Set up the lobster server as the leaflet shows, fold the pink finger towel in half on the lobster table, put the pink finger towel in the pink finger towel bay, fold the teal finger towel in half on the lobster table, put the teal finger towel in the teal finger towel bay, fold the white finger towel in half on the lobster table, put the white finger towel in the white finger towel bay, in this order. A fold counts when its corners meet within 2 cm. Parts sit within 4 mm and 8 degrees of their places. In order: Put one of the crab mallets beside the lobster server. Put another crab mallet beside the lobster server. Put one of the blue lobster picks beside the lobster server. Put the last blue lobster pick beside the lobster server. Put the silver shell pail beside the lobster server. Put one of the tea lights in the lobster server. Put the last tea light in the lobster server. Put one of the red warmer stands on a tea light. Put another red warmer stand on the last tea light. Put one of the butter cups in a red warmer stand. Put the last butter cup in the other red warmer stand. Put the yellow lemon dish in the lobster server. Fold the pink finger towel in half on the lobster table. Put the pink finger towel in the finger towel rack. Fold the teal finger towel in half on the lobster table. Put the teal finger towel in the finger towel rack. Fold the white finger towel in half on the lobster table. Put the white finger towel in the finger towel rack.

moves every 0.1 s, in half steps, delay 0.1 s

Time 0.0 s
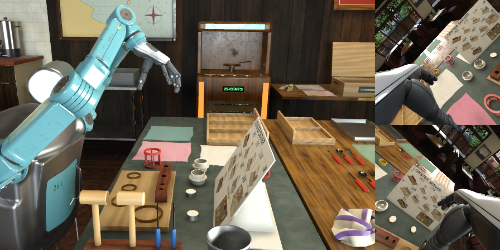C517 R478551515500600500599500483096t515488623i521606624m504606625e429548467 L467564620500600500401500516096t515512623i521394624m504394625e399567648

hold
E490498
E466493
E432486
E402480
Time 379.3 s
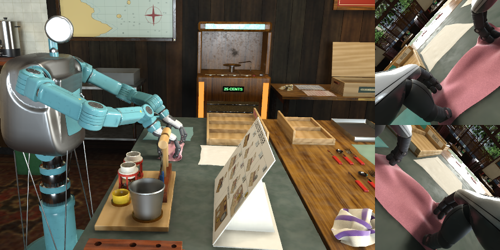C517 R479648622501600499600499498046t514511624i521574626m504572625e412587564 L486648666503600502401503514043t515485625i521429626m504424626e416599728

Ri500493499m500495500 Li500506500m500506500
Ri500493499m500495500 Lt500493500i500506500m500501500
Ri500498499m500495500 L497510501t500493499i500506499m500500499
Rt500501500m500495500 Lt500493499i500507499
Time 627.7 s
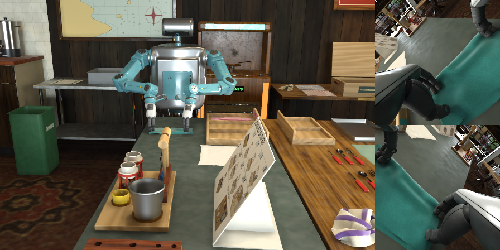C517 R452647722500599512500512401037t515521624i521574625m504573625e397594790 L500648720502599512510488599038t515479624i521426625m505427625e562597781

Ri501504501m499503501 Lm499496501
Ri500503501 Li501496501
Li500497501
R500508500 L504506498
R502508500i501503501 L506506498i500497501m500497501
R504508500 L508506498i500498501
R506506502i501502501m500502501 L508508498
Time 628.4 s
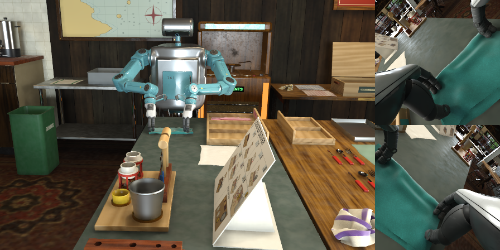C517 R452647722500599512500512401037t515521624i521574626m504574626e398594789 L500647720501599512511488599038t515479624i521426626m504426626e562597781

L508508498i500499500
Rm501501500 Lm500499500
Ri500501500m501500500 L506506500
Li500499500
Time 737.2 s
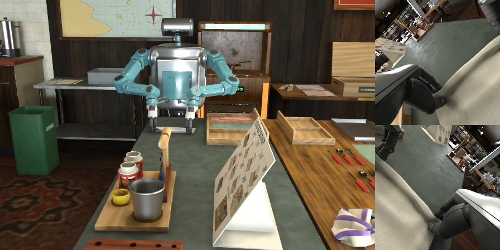C517 R454648718500600501500501400000t517536624i521550625m504549624e397596789 L503648713500600500510500599000t516461623i521447625m504445624e567595779

R500474504 L500472504
R501468508 L501468510
R503464514 L501466514
R501464518 L503464518
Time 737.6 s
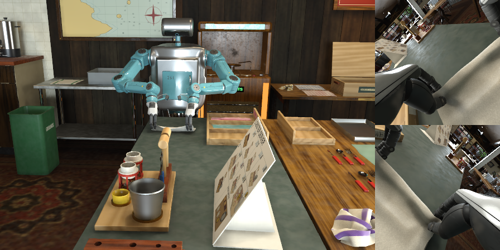C517 R454643720500600500500500400000t517536624i521550625m504548624e396595789 L503643715500600500510500599000t516461623i521447625m504445624e569593779

R501466520 L501464520
R501468520 L501466522
R501468522 L501466522
R500466524 L502466524
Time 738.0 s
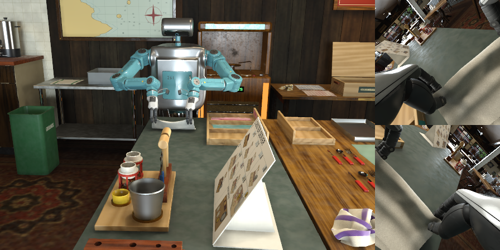C517 R455635724500600500500500400000t517536624i521550625m504548624e393593789 L504635719500600500510500599000t516461623i521447625m504445624e571591779

R500468524 L502468526
R502470526 L504470526
R502470528e488486499 L502472528e514484499
R502472528e486486501 L502474528
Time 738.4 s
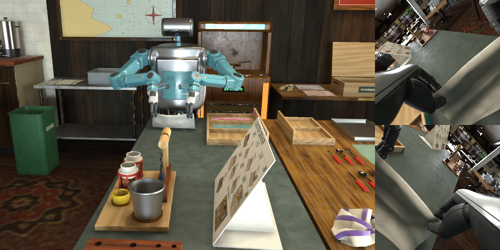C517 R455628729500600500500500400000t517536624i521550625m504548624e391590789 L504628724500600500510500599000t516461623i521447625m504445624e574588779

R502474530 L502474528
R502472530 L502472530
R502470528 L502472530500500500500
R502470526 L502470528
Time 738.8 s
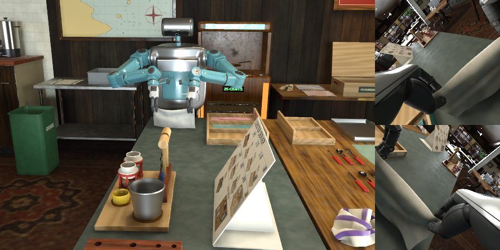C517 R455622736500600500500500400000t517536624i521550625m504548624e389588790 L505622731500600500510500599000t516461623i521447625m504445624e576586779

R502470526 L502470526
R502468524 L502468524
R501468520 L501466520
R501470516 L501468518
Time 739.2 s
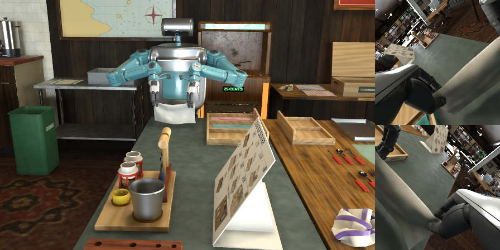C517 R456616741500600500500500400000t517536624i521550625m504548624e388586789 L505616736500600499510501599000t516461623i521447625m504445624e577584779

R501474514 L499474516
R501476512 L499476512
R501480510 L501480512
R501486508 L501486508
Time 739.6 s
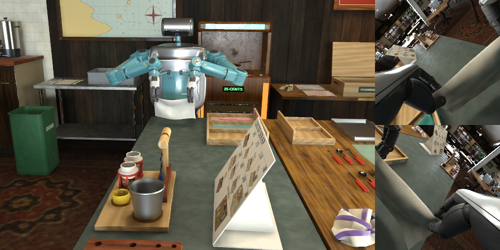C517 R456610744500600500500500400000t517536624i521550625m504548624e388584788 L505610739500600499510501599000t516460622i521447625m504445624e577582778

R500490506 L500492506
hold
hold
hold
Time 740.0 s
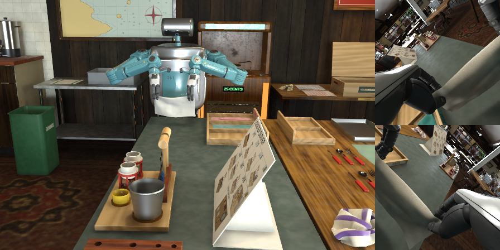C517 R456608745500600501500501400000t517536624i521550625m504548624e388584788 L505608740500600500510500599000t516460622i522447625m504445624e577581778

Lt501490497
L500498500
Li499509497
Lt501490497m500504499
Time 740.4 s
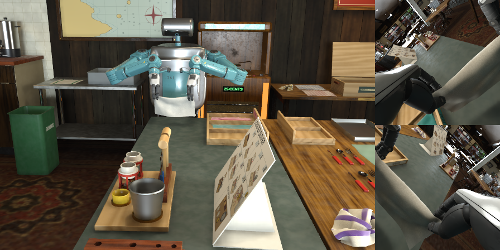C517 R456608745500600501500501400000t517536624i521550625m504548624e388584788 L505608740500600500510500599000t515460623i522447625m504445624e577581778

hold
Lt502489496i499509496
Li499510496m501505498
hold
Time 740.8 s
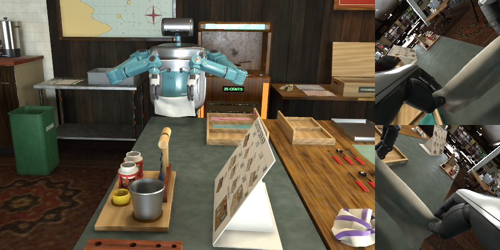C517 R456608745500600501500501400000t517536624i521550625m504548624e388584788 L505608740500600500510500599000t515460623i522448625m504445625e577581778

hold
Lt502488496
hold
hold
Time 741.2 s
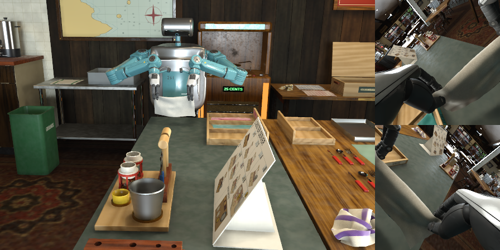C517 R456608745500600501500501400000t517536624i521550625m504548624e388584788 L505608740500600500510500599000t515460623i522448625m504445625e577581778

hold
hold
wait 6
B500505500
B501515500
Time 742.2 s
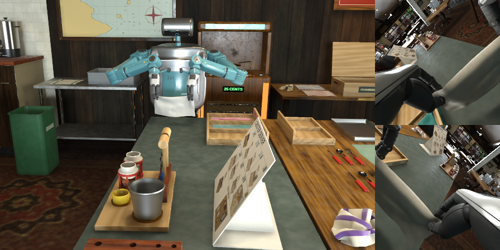C517 R456608745500600501500501400000t517536624i521550625m504548624e389584788 L505608740500600500510500599000t514459623i522448625m504445625e578581778

B503526501
B504536501
B505544501
B506551501
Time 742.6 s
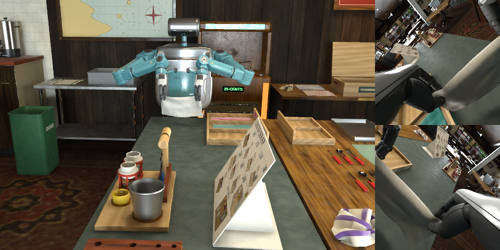C517 R471608742500600501500501400000t517536624i521550625m504548624e404584785 L521608738500600500510500600000t514459623i522448625m504445625e593581775

B506557501
B506561501
B507564501
B507565501
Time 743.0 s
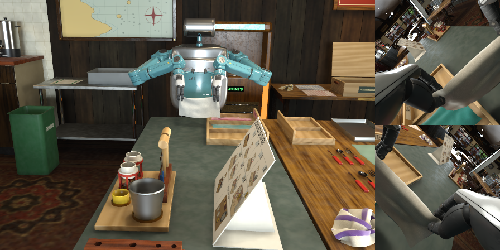C517 R499608738500600501500501400000t517536624i521550625m504548624e432584780 L548608733500600500510500600000t514459623i522448625m504445625e620581771

B507563501
B507560501
L498500500 B506556501
B505550501
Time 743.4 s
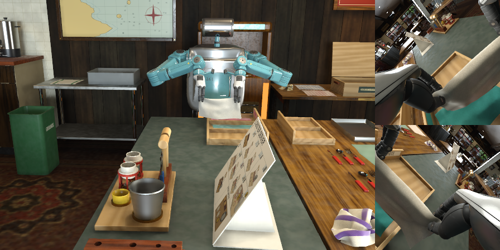C517 R527608733500600501501501400000t517536624i521550625m504548624e459584775 L576608729500600500509500600000t514459623i522448625m504445625e648581767

B504543501
B504534500
B503524500
B502514500
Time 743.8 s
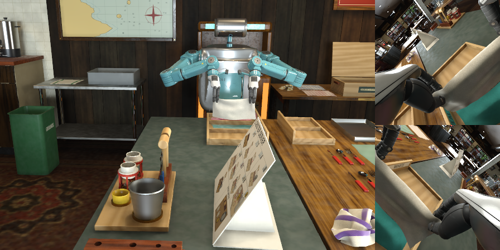C517 R543608730500600501501501400000t517536624i521550625m504548624e475584773 L592608726500600500509500600000t514459623i522448625m504445625e664581764

hold
hold
B500500500
hold
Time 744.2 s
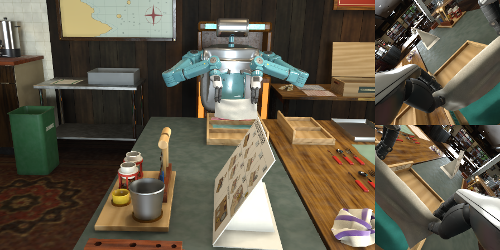C517 R543608730500600501501501400000t517536624i521550625m504548624e476584772 L593608726500600500509500600000t514459623i522448625m504445625e665581764

hold
hold
hold
hold
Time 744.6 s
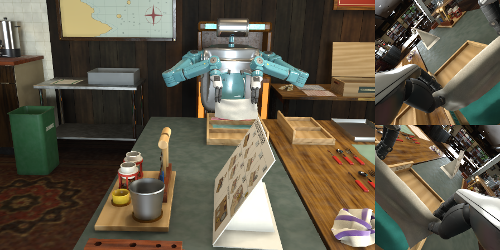C517 R544608730500600501501501400000t517536624i521550625m504548624e476584772 L593608726500600500509500600000t514459623i522448625m504445625e665581764

hold
hold
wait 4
R500500494 L500500494
R499500486 L497500488
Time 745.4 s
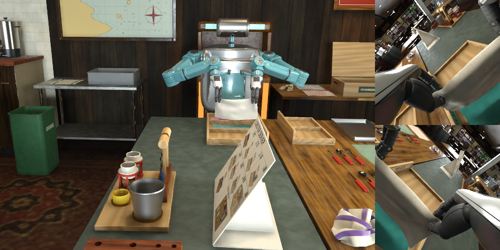C517 R544608730500600501501501400000t517536624i521550625m504548624e476584772 L593608726500600500509500600000t514459623i522448625m504445625e665581764

R497500478 L497500482
R496500472 L497500478
R496500466 L494500472
R496500460 L494502466
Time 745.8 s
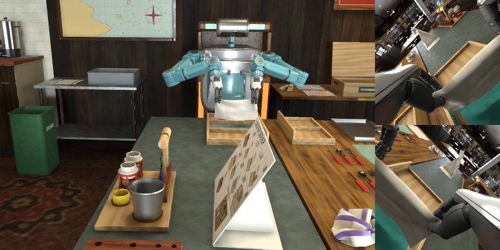C517 R543608725500600501501501400000t517536624i521550625m504548624e477583772 L593608722500600500509500600000t514459623i522448625m504445625e663581763

R496500456 L494502462500502500500
R496500456 L494502462
R496500456 L492500464
R496500456498502500500 L492500464
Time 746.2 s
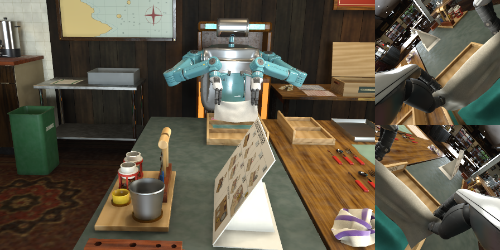C517 R542608715500600501501501400000t517536624i521550625m504548624e479582770 L591609714500600500510500599000t514459623i522448625m504445625e660580761

R496500456 L494502464
R496500456 L494504464
R496502456 L494512468500500500500
R496504456 L497522474
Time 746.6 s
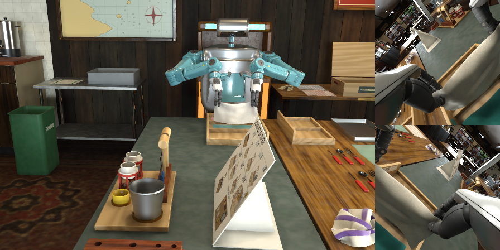C517 R541609706500600501500501400000t517536624i521550625m504548624e483581768 L590609706500600500510500599000t514459623i522448625m504445625e657580760

R496514462500500498500 L497530482502500500500
R496526470 L499534490
R497538480502500500500 L500538494502502500500
R499540488504500500500e506508500 L500538496504500500500
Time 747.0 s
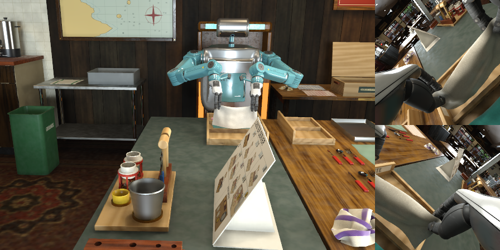C517 R541613699501600501500501400000t517536624i521550625m504548624e485582768 L589616703500600502510498599000t514459623i522448625m504445625e655583760

R500538492 L500532494
R500534492502500500500 L500528494502500500500e498504500
R500530494 L500522494
R500522494502500500500 L500518492502500500500
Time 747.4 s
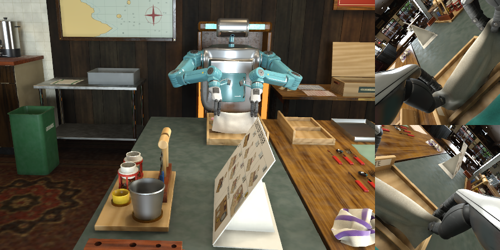C517 R540620697501600504500504400000t517536624i521550625m504548624e486584768 L589623702501600504511496599000t514459623i522448625m504445625e655585761

R500516496 L500514494
R500512496502500500500 L498510496
R500508498 L500506498
hold
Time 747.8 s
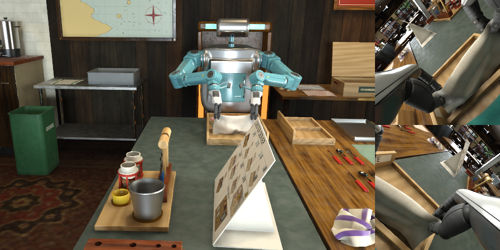C517 R540624696501600505500505400000t517536624i521550625m504548624e487585768 L589625701501600505510495599000t514459623i522448625m504445625e654586761

hold
hold
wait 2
R500500496 L500500496
R500502494 L500500492
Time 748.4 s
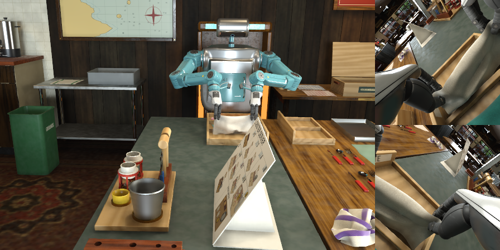C517 R540624696501600505500505400000t517536624i521550625m504548624e487585768 L589626700501600505510495599000t514459623i522448625m504445625e654586761

R499506490 L499500486
R499508488 L499500482
R499512486 L499502478502500500500
R499514484 L499506474
